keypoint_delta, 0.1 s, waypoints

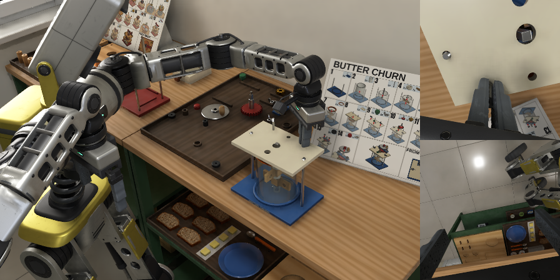R -259 638 747, 0 100 0, -71 0 70, 110. L 192 783 1072, -2 100 0, -28 0 96, 5. Base. Camera 970, -4 58 81, 100 7 0

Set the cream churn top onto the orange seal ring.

R500500500 L501502502499500493496500503 B500500500
